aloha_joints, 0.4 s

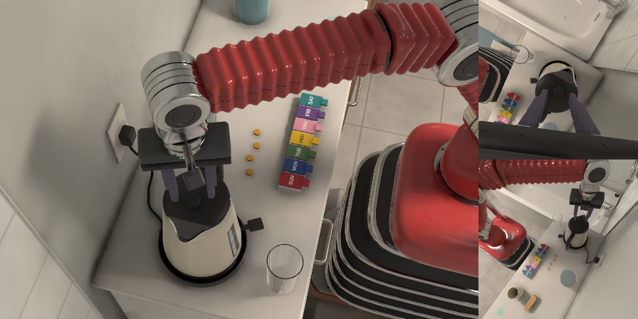R joints -32 28 63 0 90 102, 550 329 273, 0 0 -100, 94 34 -1, 48. Camera 365 727 1135, 13 -48 -87, -97 -25 0
[-0.556, 0.489, 1.094, 0.000, 1.563, 1.776, 0.38]

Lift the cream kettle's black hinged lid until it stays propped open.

[-0.556, 0.479, 1.185, 0.000, 1.481, 1.776, 0.32]
